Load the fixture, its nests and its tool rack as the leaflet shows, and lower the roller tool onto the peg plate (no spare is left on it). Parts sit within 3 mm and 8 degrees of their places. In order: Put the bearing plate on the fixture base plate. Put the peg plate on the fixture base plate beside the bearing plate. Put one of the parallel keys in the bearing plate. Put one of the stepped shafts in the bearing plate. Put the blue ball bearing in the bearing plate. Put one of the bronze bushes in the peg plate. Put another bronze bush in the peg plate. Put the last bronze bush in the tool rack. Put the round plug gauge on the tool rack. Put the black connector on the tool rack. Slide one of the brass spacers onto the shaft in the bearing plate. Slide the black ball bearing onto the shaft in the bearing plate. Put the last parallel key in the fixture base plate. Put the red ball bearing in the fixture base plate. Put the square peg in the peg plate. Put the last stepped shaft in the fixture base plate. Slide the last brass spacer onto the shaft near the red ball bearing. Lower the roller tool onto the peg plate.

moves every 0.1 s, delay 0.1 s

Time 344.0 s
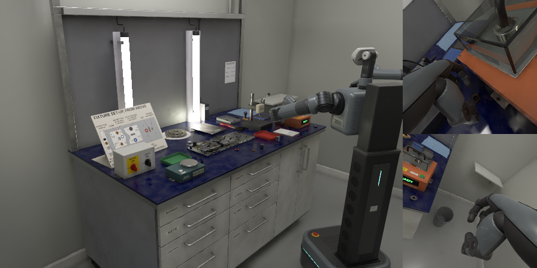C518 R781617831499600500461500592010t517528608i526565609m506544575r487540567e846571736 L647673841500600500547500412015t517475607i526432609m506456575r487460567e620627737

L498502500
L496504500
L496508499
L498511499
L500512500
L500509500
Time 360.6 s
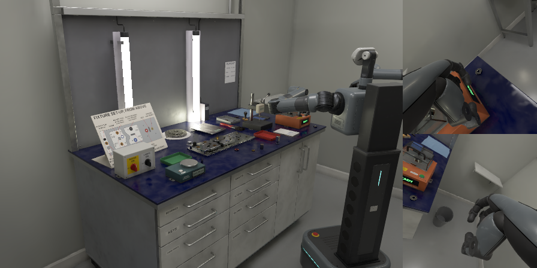C518 R781618831500600500461500592010t517528608i526565609m506544575r487540567e846571736 L689655827500600500419499442023t517481608i526427609m506456575r487460567e617616739

L548503522500509500500e536499535
L547507522500509500500e539498532
L541517519501508500500
L531530514501505499500
L518536509501503499500
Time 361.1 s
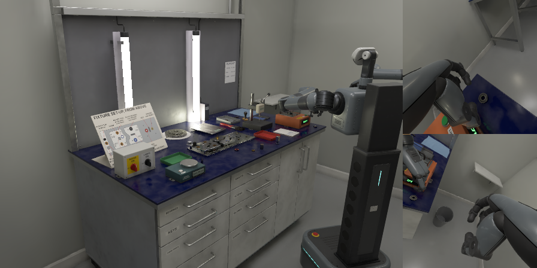C518 R782618831499600500461500592010t517528608i526565609m506544575r487540567e846571736 L713661838499600499410499456023t517481608i526427609m506456575r487460567e637617757

L507533504
L501523501
L499511499
hold
hold
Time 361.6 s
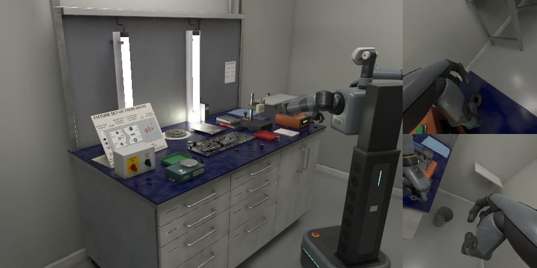C518 R781618831499600500461500592010t517528608i526565609m506544575r487540567e846571736 L716673840500600500410500457023t517481608i526427609m506456575r487460567e644623759

hold
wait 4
L497502502
L495504504
L497508503
L499512501
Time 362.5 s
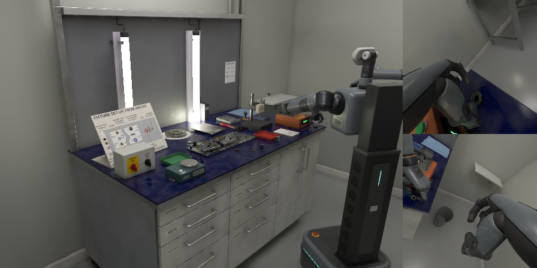C518 R781618831499600500461500592010t517528608i526565609m506544575r487540567e846571736 L715674841500600500410500457023t517481608i526427609m506456575r487460567e644623758

L500513500
L500510499
L500506500
L500504500
hold
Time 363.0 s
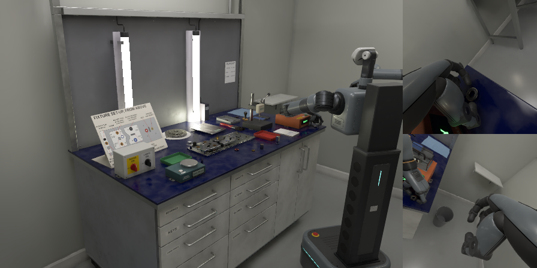C518 R781618831499600500461500592010t517528608i526565609m506544575r487540567e846571736 L715679841500600500410500457023t517481608i526427609m506456575r487460567e645625758

hold
hold
Lt500495500i499505499
hold
Li499505500
Li500505500
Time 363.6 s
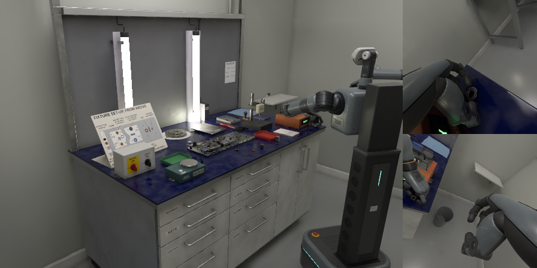C518 R781618831499600500461500592010t517528608i526565609m506544575r487540567e846571736 L715680841500600500410500457018t517477608i526430609m506456575r487460567e645625758

Lt500499500i500505500
Lt500498500i500505500
Lt500497500i500505500
Lt500499499i500502499
Lt501498499i500503498m500500498r500500498
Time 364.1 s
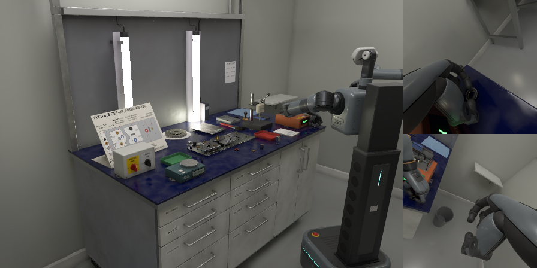C518 R781618831499600500461500592010t517528608i526565609m506544575r487540567e846571736 L715680841500600500410500457012t517475608i525436609m506456575r487460567e645625758

Lt501496499i500505498m500500497r500500497
L500499500
L500497500m500500497r500500498
L500495500
L500491500t501495498m500500498r500499498
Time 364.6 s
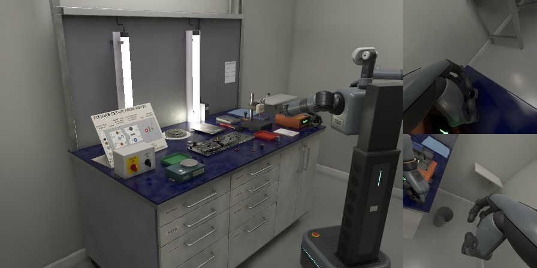C518 R781618831499600500461500592010t517528608i526565609m506544575r487540567e846571736 L715679841500600500410500457011t517474608i525437609m506456572r487460564e645625758

L500488500t501494497i500507497m500500498r500499498
L499487500
L500490499t501493497i500508496m500500498r500500498
L500495499
Lt501492497i499509496m500500498r500500498
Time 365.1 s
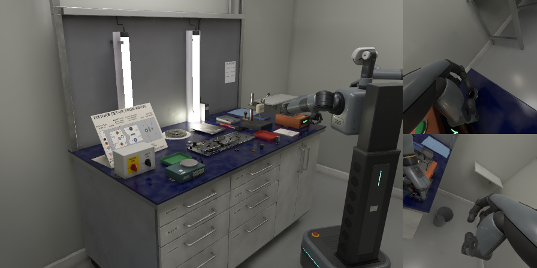C518 R781618831499600500461500592010t517528608i526565609m506544575r487540567e846571736 L715674841500600500410500457011t517474608i525436610m506456569r487459561e644623758

Lt501491496i499510495m500500498r500499498
hold
L500494500t502490496i499511495m500500498
L500485500e497491503
L500475500t503489495i499512494m500499498r500500498
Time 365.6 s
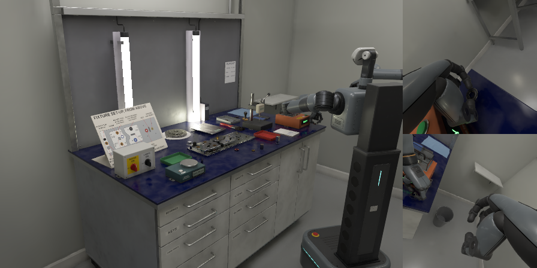C518 R781618831499600500461500592010t517528608i526565609m506544575r487540567e846571736 L715672841500600500410500457011t516474608i525437610m506456566r487458559e644623758

L499467499
L492466492499498500500
L480471479499495500500
L470482469500493500500
L463492463500492500500
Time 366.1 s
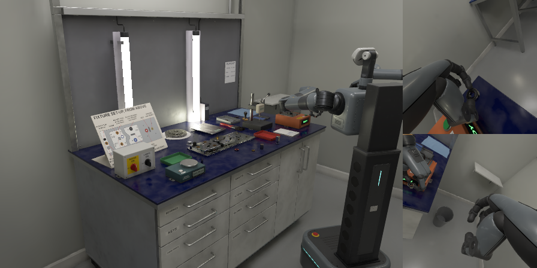C518 R782618831499600500461500592010t517528608i526565609m506544575r487540567e846572736 L711657837500600500411500454011t517474608i525437610m506455564r487458557e636617757

L461499462499491500500e457498461
L461502462499491500500
L461502463499491500500
L459502463499491500500
L458501465499491500500
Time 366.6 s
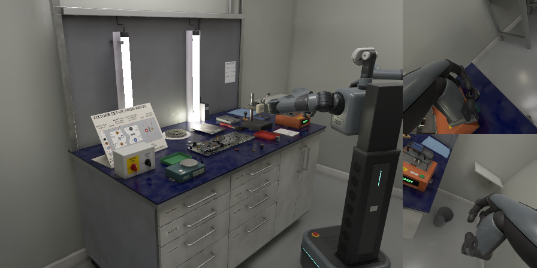C518 R781618831499600500460500592010t517528608i526565609m506544575r487540567e846572736 L691655817500600501420500440011t517474608i525437610m506455564r487458557e614616735

L457502466499490500500
L456502467499490500500
L456502468499491500500e484468447
L456502469499491500500e489460447
L455502470499490500500e496453448
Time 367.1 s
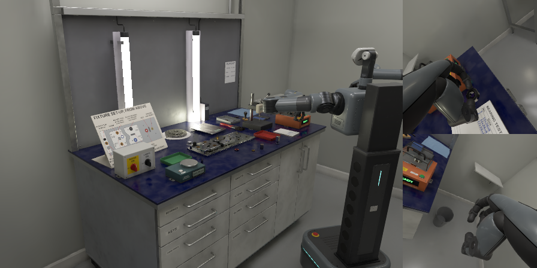C518 R781618831499600500461500592010t517528608i526565609m506544575r487540567e846572736 L668656799500600501432501427011t517474608i525437610m506455564r487458557e602605707

L454502471499490500500
L454502472499490500500
L453502474499490500500
L453502475499490500500
L451502476499490500500
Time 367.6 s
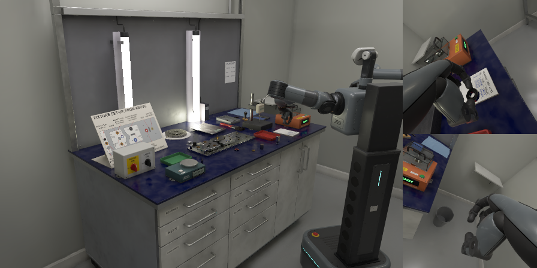C518 R781617830499600500461500592010t517528608i526565609m506544575r487540567e846571736 L643656783500600501446501416011t517474608i525437610m506455564r487458557e605576684

L451502477499490500500
L450501479499490500500
L450501480500491500500
L449501480500491500500
L450502482499490500500
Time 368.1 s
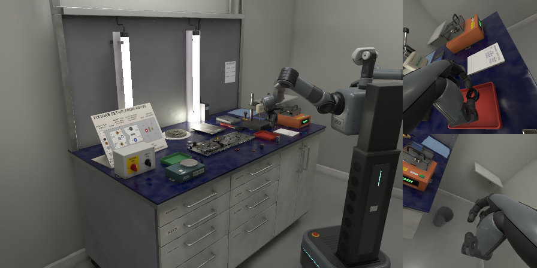C518 R781618831499600500461500592010t517528608i526565609m506544575r487540567e846571736 L617657771500600501462501407011t517474608i525437610m506455564r487458557e614562675

L449502483499490500500
L448502484499491500500
L448501486499491500500
L448501487500490500500
L447501488500490501500
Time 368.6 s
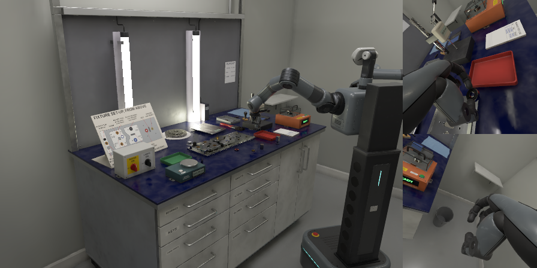C518 R781618831499600500461500592010t517528608i526565609m506544575r487540567e846571736 L589657762501600501479501402011t517474608i525437610m506455564r487458557e615563672

L447501489500491501500
L447502491499491500500
L446502492499490500500
L446502493500490501500
L446501494500491501500
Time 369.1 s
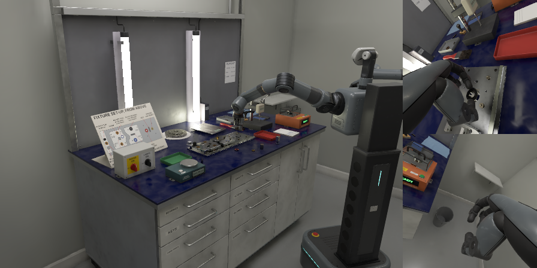C518 R781618831499600500461500592010t517528608i526565609m506544575r487540567e846571736 L560658756501600500497500400011t517474608i525437610m506455564r487458557e610569676

L446501495500491501500
L445502496500491501500
L451503497500492501500
L460504498500493501500
L474504499500495501500
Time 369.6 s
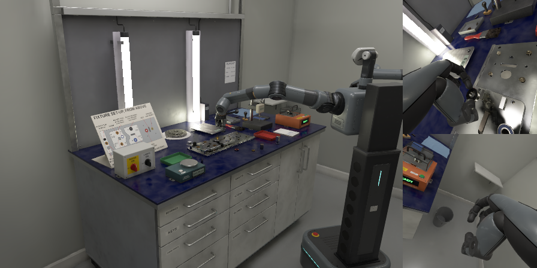C518 R781617831499600500461500592010t517528608i526565609m506544575r487540567e846571736 L532659753501600501514501401011t517474608i525437610m506455564r487458557e603582687

L489502500
L498499500
L500498500
hold
hold
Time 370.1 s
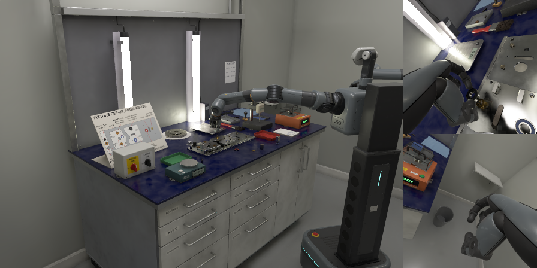C518 R781618831499600500461500592010t517528608i526565609m506544575r487540567e846571736 L525660752500600501518501402011t517474608i525437610m506455564r487458557e602587691

hold
L499505497502500501500
L499509493503500502500
L499509494502499503500
L500507498502499503500
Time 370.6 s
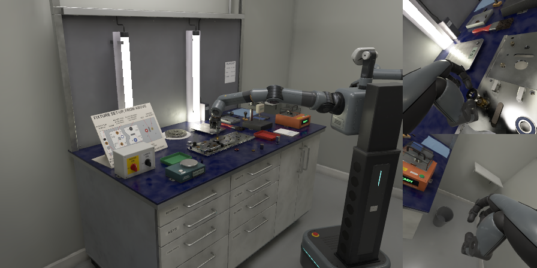C518 R781618831499600500461500592010t517528608i526565609m506544575r487540567e846571736 L525662751499600503518503402011t517474608i525437610m506455564r487458557e602587690

L502507499504500504500
L502507498505500505500
L502506497504500504500
L501505498t504488495i499513493m500500499r500499500
L500504500501500501500
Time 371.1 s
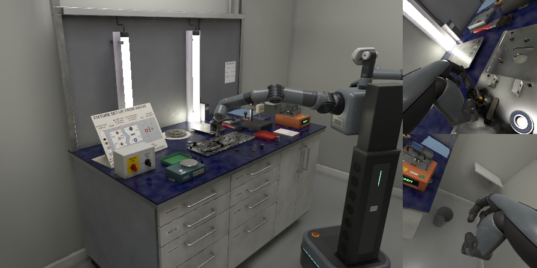C518 R781618831499600500461500592010t517528608i526565609m506544575r487540567e846571736 L525665751491599509518511402011t517474608i525437610m506455564r487458557e602585687

L499504501
L499504502499500499500
L498504502498500497500
L498503502496500496500
L500502502495501495500
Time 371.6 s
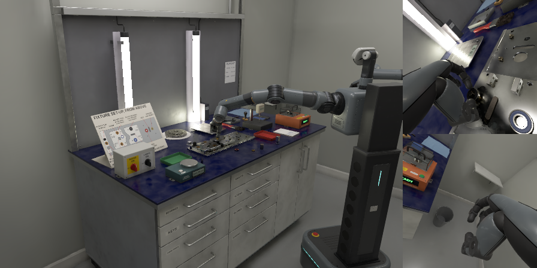C518 R782618830499600500461500592010t517528608i526565609m506544575r487540567e846571736 L524666751492599509518510402011t518474608i525437610m506455563r486457557e602587688

L499502501495501495500
L498502500496500496500
L499502500497500497500
hold
L500502500499500499500
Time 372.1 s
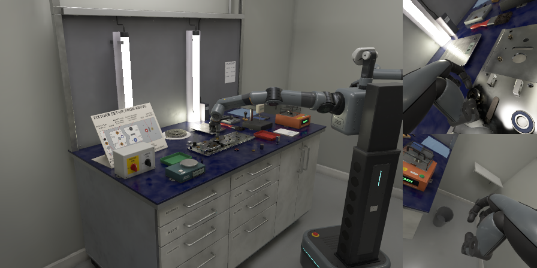C518 R782618831499600500461500592010t517528608i526565609m506544575r487540567e846571736 L524667751500600502518502402011t518474608i525437610m506455563r486457557e601590692

hold
hold
Lt501491496i499510495
Lt501497499i500503499
Lt500501500i500499500
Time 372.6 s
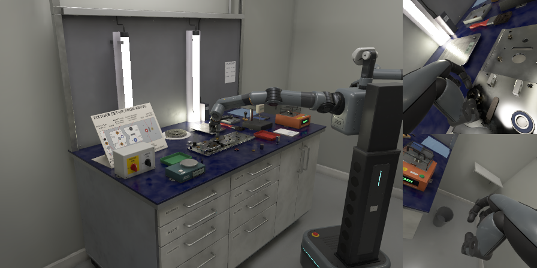C518 R782618831499600500461500592010t517528608i526565609m506544575r487540567e846571736 L525667751501600501518501402011t518474608i525437610m506455563r486457557e601591693

Lt500502500
Lt500503500i500498500
Lt500503500i500497500
Lt500504500i500495500
Li500495500m500500501r500500501
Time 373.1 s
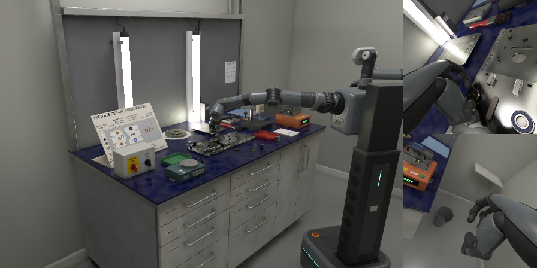C518 R781618831499600500461500592010t517528608i526565609m506544575r487540567e846571736 L524667751501600501518501402015t517477608i526435610m506455563r486457557e601591693

Lt500500499m500501505r500501505
Lm500502507
Li500500499m500502507r500501505
Lt500499500m500500506r500501505
L500499500m500499505r500501504
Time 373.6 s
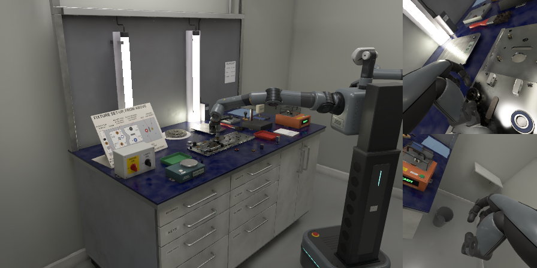C518 R781618831499600500461500592010t517528608i526565609m506544575r487540567e846571736 L524667751501600501518501402018t518478607i526430609m506457570r487458562e601591693

L500494500r500501503
L500487500r500501502
L500475500
L500468500
L500477500
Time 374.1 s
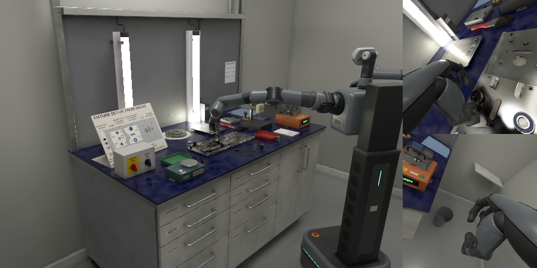C518 R781618831499600500461500592010t517528608i526565609m506544575r487540567e846571736 L524662751501600501518501402017t518477608i526430609m506456575r487460566e601588691

hold
hold
hold
hold
R494499498500497500500 L501490500
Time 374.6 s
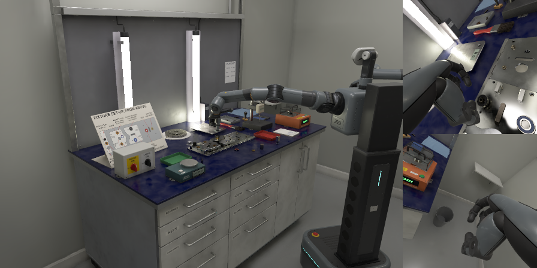C518 R781618831499600500461500592010t517528608i526565609m506544575r487540567e846571736 L524656751501600501518501402017t518477608i526430609m506456575r487460567e602586690

R487498497500493500500 L500480500
R480499496500490500500 L499470500
R475501495500488500500 L500464501
R469504494500485500500 L500456500
R465508493500483500500 L500450501
